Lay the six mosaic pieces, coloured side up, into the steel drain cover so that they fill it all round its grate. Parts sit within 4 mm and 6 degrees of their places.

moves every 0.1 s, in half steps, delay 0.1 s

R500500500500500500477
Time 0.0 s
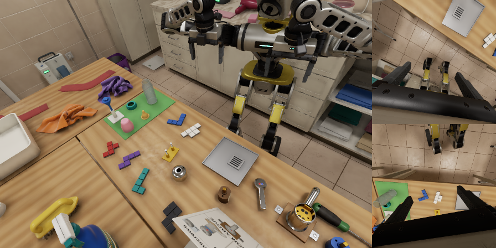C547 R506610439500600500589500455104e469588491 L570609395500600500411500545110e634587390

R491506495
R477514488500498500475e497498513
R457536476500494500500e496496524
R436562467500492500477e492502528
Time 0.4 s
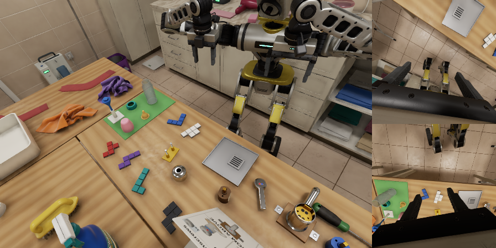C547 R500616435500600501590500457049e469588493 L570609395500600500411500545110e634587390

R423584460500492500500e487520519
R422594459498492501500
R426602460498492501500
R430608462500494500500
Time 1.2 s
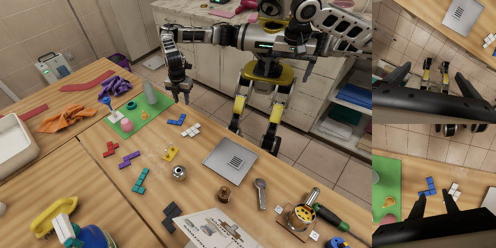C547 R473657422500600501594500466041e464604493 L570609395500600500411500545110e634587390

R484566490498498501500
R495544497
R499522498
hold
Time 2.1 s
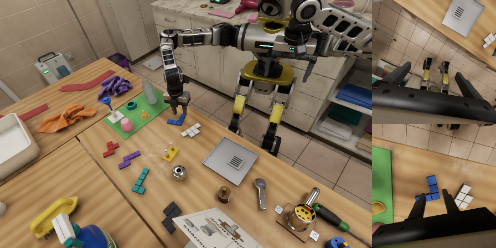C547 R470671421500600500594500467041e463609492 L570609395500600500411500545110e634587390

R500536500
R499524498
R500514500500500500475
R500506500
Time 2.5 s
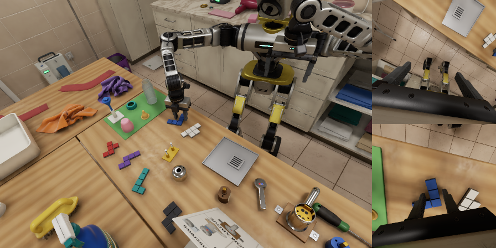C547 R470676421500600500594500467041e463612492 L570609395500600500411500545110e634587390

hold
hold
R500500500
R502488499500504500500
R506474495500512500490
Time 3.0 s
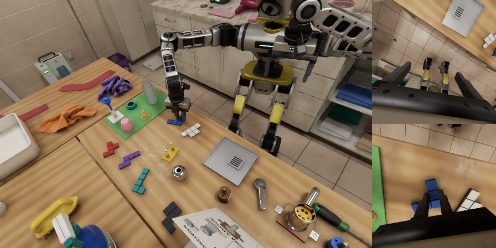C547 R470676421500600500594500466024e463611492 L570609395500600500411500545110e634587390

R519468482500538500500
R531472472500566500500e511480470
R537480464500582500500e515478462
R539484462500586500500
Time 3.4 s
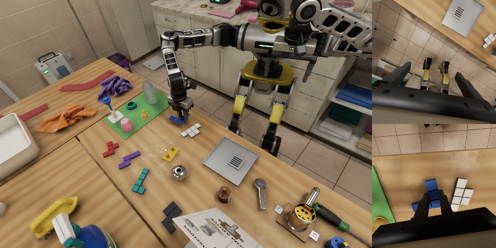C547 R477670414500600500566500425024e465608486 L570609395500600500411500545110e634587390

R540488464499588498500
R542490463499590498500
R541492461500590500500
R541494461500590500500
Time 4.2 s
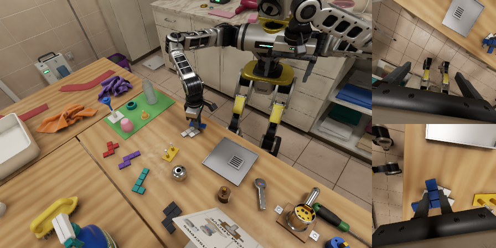C547 R493667399500600500451500413024e474604468 L570609395500600500411500545110e634587390

R541496461500590500500
R541498461500590500500
R540500464500590500500
R540500464500590500500
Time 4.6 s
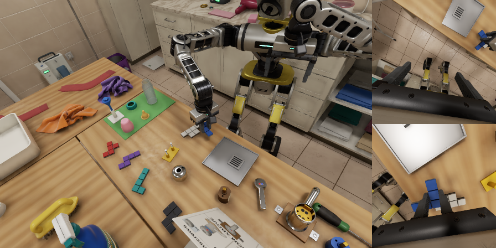C547 R501667391500600500408500461024e481603459 L570609395500600500411500545110e634587390

R540500464500590500500e542490463
R542500463500588500500
R539500462498586501500
R537504467500582500500
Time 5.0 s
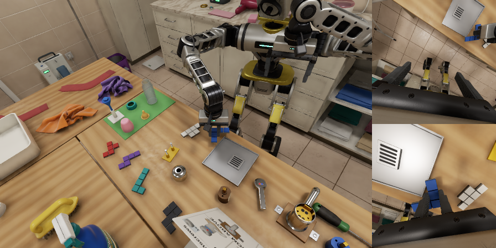C547 R510667383500600500403500525024e490602451 L570609395500600500411500545110e634587390

R531506472499570498500
R523508478499554498500
R514512486500534500500
R509514492500518500500
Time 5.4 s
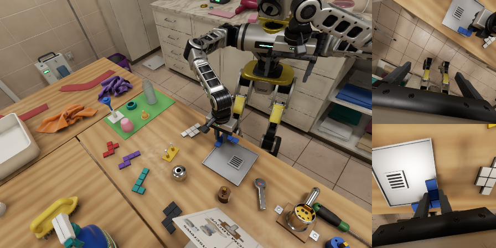C547 R515669378500600500421500562024e496603446 L570609395500600500411500545110e634587390

hold
R500502500500502500500
hold
hold
R500508500
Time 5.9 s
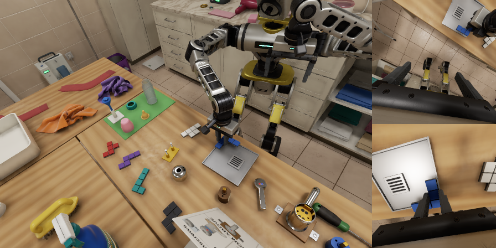C547 R515670377500600500424500564024e497604446 L570609395500600500411500545110e634587390

R499516498
R499520498
R499518498
R500514500
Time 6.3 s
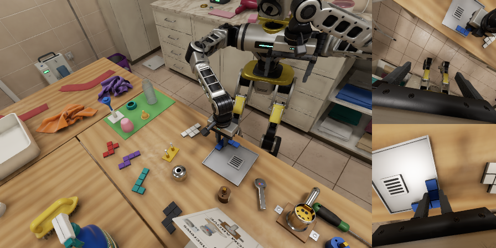C547 R515673377500600500423500564024e497606446 L570609395500600500411500545110e634587390

R500510500
hold
hold
R498502501500500500514
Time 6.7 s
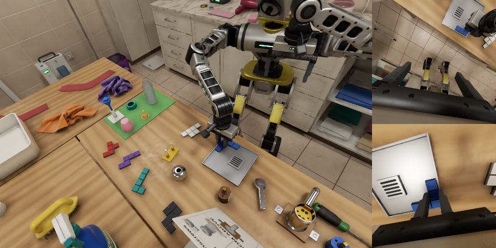C547 R515675377500600500423500564024e497607445 L570609395500600500411500545110e634587390

R498502501500500500507
hold
hold
R502496499 L500500500500498500487
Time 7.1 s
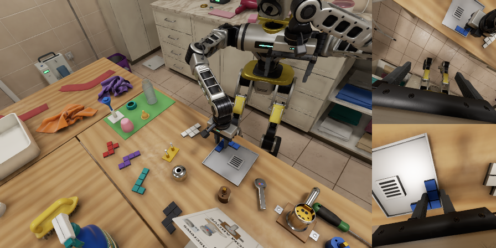C547 R515675377500600500424500564031e496607446 L570609395500600500411500545110e634587390

R502484499 L497502505500490500500e505488506
R494468502500494500505 L493508514500478500473e510476512
R466454515500472500500 L489520527500458500500e514462520
R436448527500448500510 L485534536500438500487e513456525
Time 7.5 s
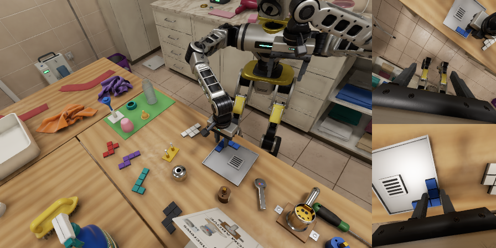C547 R512669378500600500418500558036e494603448 L569611398500600500404500529083e636582393

R416456536500430500500 L482544541500430500500e505466522
R407470541500422500504 L482546541501430502500e497480513
R404482544500418500500 L484536534501438502500
R404486544500418500500 L486524527500450500500
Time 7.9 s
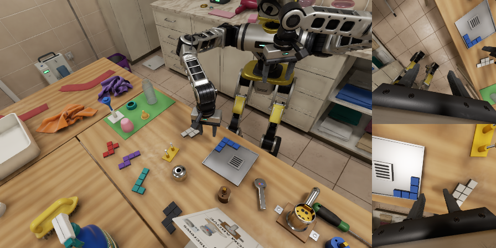C547 R496662386500600500401500514045e482601458 L566619406500600500401500485070e636577396

R407490541498420501500 L491514518500468500500
R410492538500424500500 L495506512500482500500
R424494534501436502500 L499502506501490502500
R441496526501450502500
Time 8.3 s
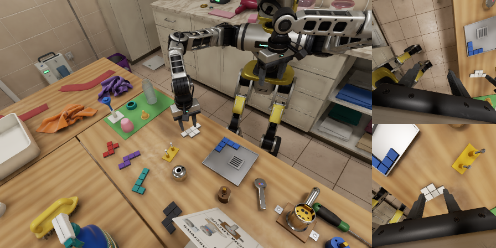C547 R476660395500600500409500458045e474602468 L564622409500600500407500464070e635575397

R460496518500466500500 L500500500500500500500
R475498510500478500500
R488500505
hold
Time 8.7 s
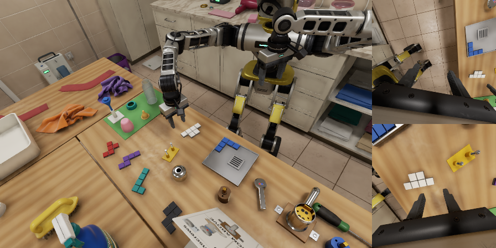C547 R469660399500600500421500438045e472603471 L564622409500600500407500463070e635575397

hold
hold
B503500499
B510500496
B522500491
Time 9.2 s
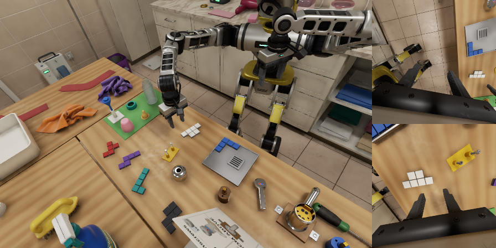C547 R468660398500600500421500439045e472603470 L563622408500600500407500464070e633575395

B534500486
B545499482
B553499479
R498500501 B559499476
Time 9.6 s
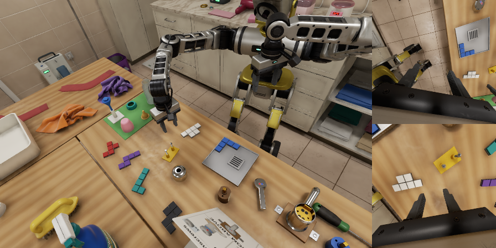C547 R457660390500600500418500442045e462603460 L553622396500600500405500468070e620575377

B563499474
B566498474
B567498474
B565498474
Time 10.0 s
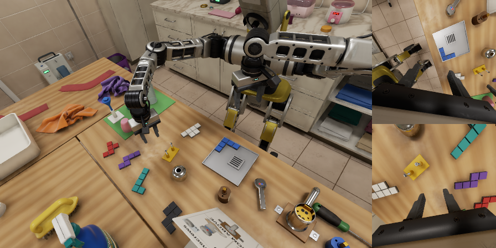C547 R433660375500600500414500450045e446603446 L529622373500600500403500476070e597575351

B560499475
B554499478
B546499481
R502500499 B537499485
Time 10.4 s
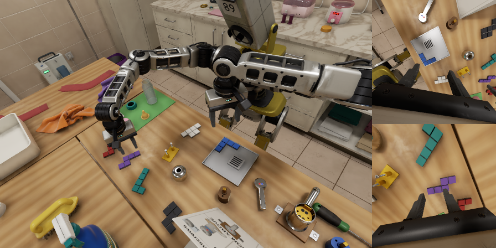C547 R416660366500600500411500455045e432603435 L511622358500600500402500482070e576575330

B526500489
B514500494
hold
hold
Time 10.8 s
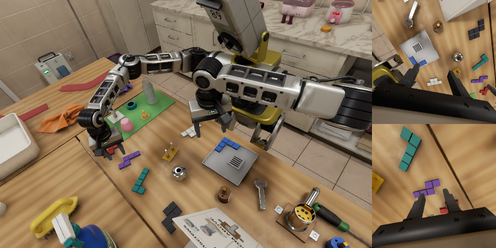C547 R408660362500600500409500458045e427603432 L503622352500600500401500485070e569575324

hold
hold
hold
hold
R505516496500500500522 L494506515500496500497
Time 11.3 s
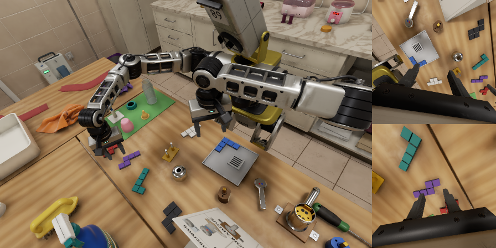C547 R408660362500600500410500457045e427603432 L503622352500600500401500485070e569575324

R508532494500498500500 L485514536500490500500
R507538496 L473532561500482500500
R504530499 L465548583500476500500
R502516499 L460562596500472500500e428486539
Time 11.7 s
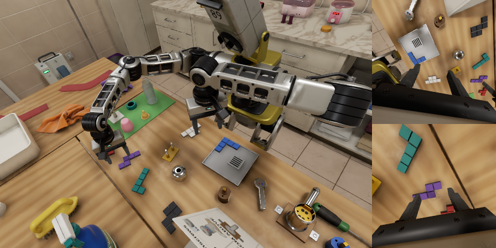C547 R409666361500600500410500457067e427606431 L499627361500600500403500475067e561574328

R500506500 L458572597500470500500
L460580593501472502500
L462584589501474502500
L467590582501476502500
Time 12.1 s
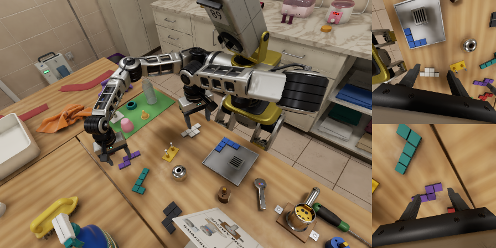C547 R409667361500600500410500457067e427606431 L490645384500600500411500454067e543574338

L471592571501478502500e427520553
L478584552501484502500e442522543
L486572533501490502500e456524529
L492552515
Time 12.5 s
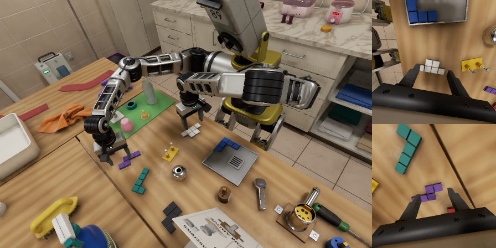C547 R409667361500600500410500457067e427606431 L486661395500600500417500444067e531578348

L497532505
L498514501
L500504500500500500500
hold
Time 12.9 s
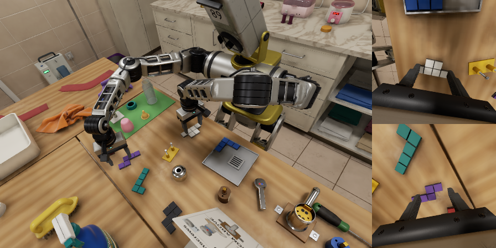C547 R409667361500600500410500457067e427606431 L486667397500600500418500443067e529580349

L500500500
R500504500 L500502500
R500520500 L500518500
R500536500 L500536500
R500542500 L502542499
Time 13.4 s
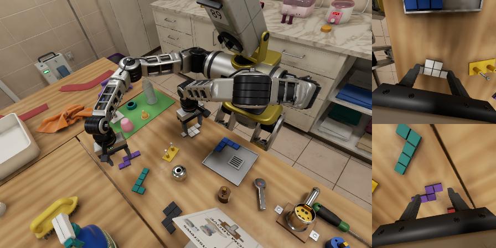C547 R409670361500600500410500457067e427608431 L486670397500600500418500443067e527582349

R501536502 L500534500
R500524500 L501524502
R500516500500500500475 L500514500500500500475
L502508499
